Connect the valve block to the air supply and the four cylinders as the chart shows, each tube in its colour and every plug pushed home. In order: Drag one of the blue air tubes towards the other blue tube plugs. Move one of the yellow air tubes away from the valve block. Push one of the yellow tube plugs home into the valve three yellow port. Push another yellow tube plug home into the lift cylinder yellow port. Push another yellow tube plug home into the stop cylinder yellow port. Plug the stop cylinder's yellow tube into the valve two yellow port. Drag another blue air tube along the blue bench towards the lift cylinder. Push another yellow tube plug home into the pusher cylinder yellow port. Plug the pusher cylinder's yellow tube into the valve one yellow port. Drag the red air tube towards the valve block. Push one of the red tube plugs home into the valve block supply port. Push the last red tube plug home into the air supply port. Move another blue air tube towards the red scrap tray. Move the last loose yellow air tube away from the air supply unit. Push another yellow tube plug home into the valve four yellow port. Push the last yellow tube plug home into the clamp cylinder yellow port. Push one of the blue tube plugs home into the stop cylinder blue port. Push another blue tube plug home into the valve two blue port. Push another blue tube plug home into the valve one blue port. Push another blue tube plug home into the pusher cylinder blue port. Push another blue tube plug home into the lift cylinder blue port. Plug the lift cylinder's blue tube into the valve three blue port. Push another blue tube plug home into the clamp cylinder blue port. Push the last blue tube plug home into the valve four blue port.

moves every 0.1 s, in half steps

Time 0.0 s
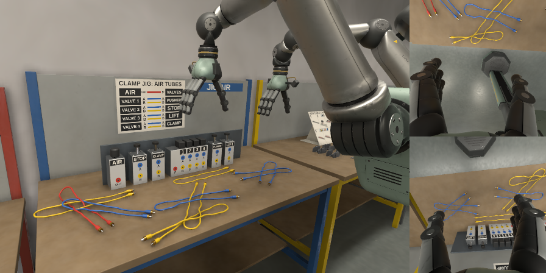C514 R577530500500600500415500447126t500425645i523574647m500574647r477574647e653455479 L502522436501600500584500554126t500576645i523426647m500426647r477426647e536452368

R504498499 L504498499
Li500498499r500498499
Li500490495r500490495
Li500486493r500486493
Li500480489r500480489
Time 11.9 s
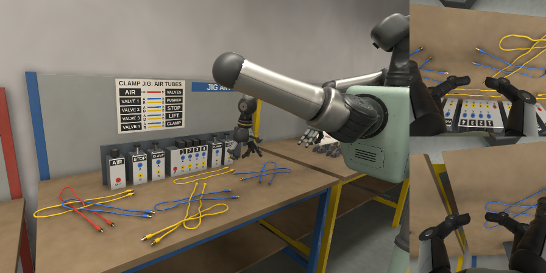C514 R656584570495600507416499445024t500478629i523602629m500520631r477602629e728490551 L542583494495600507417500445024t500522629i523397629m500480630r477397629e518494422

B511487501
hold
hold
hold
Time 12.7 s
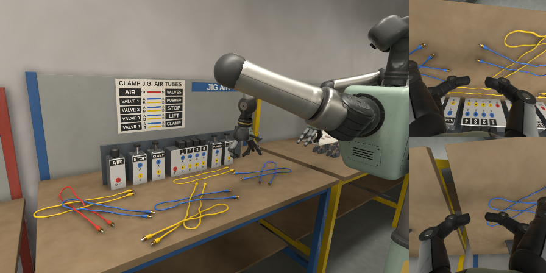C514 R657584573495600507416500445024t500478629i523602629m500520631r477602629e729490555 L543584498495600507417500445024t500522629i523397629m500480630r477397629e520494426

hold
hold
hold
R487516506503500503500
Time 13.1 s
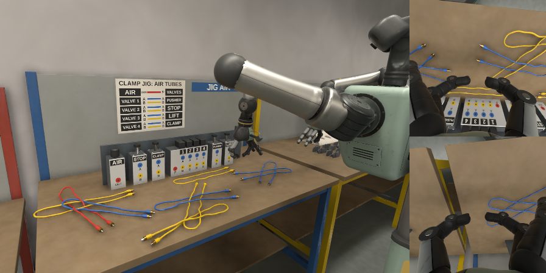C514 R657584573495600507416500445024t500478629i523602629m500520631r477602629e729490555 L543583497495600507417500445024t500522629i523397629m500480630r477397629e520494426

R471536515506500505500
R455556523507500508500e462538527
R439572528509500510500e456550533
R434578529510500512500e450562533
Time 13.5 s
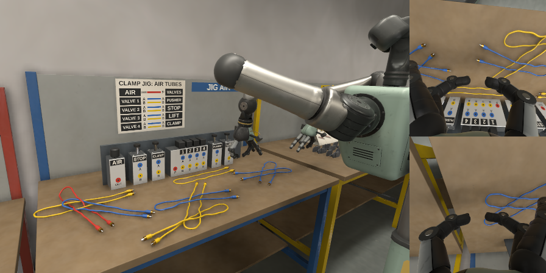C514 R649593577491599511416499445024t500478629i523602629m500520631r477602629e722497560 L543584497495600507417500445024t500522629i523397629m500480630r477397629e520494426

R432578532511500513500e450564528
R445572526508500512500
R460562519507498510500
R478548509
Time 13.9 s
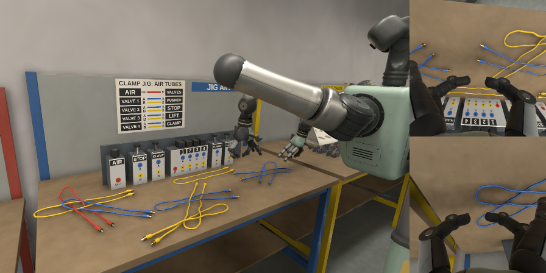C514 R635611584483597517417496445024t500478629i523602629m500520631r477602629e713508565 L543584497495600507417500445024t500522629i523397629m500480630r477397629e520494426

R490536503504500505500
R498516501
R502504499
hold
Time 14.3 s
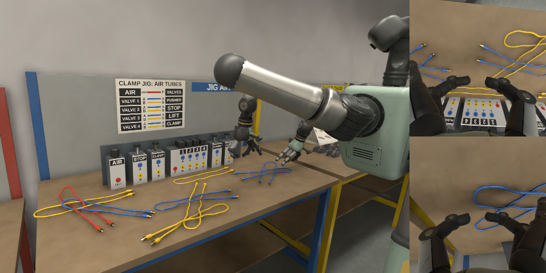C514 R633616585481596519417495445024t500478629i523602629m500520631r477602629e712511566 L543583497495600507417500445024t500522629i523397629m500480630r477397629e520494426

R501498497
hold
hold
R500512500499500503500
R501526502497500503500
